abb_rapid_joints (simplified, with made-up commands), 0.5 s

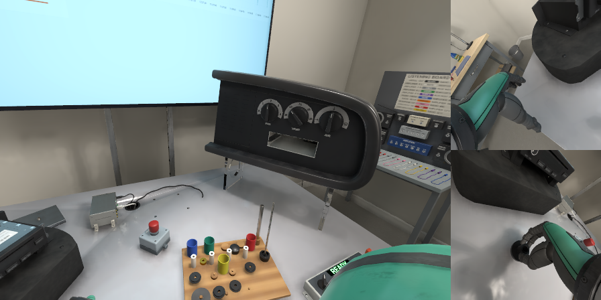R joints 26 11 -44 98 -2 -78 42, 491 -7 806, -1 0 -100, 100 6 -1, 16, tips 14 32 124, 24 63 125, 6 62 125, -10 43 56, -22 42 51. L joints 16 46 -23 124 14 -96 68, 450 280 888, -1 0 -100, -82 -57 1, 96, tips 15 12 123, 21 -106 124, 4 -106 125, -13 -107 122, -28 -104 102. Torso joints 286. Base. Head -42 18. Camera 108 -62 1379, 68 -64 -37, -67 -74 6
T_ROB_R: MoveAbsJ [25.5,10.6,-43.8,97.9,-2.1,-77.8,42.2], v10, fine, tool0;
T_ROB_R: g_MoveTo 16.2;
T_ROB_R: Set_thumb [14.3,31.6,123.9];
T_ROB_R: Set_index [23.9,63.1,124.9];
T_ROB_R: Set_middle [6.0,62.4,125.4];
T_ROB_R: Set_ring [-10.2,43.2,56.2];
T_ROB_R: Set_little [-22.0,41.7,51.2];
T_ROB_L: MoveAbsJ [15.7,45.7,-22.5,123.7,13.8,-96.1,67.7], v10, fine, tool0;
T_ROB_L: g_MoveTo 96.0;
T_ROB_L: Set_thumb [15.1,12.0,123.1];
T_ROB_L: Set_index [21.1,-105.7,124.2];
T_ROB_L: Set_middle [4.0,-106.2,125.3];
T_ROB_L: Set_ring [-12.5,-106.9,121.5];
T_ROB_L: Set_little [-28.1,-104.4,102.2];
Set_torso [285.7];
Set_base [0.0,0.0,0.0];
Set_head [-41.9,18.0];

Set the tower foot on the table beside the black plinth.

T_ROB_R: MoveAbsJ [26.7,13.4,-47.4,95.8,-0.8,-73.7,46.4], v40, fine, tool0;
T_ROB_R: g_MoveTo 0.8;
T_ROB_R: Set_thumb [15.0,41.4,121.1];
T_ROB_R: Set_index [22.5,58.2,123.2];
T_ROB_R: Set_middle [5.9,57.3,123.3];
T_ROB_R: Set_ring [-10.7,42.7,55.6];
T_ROB_R: Set_little [-21.7,41.7,51.3];
T_ROB_L: MoveAbsJ [15.6,45.8,-22.5,123.7,13.8,-96.0,67.7], v10, fine, tool0;
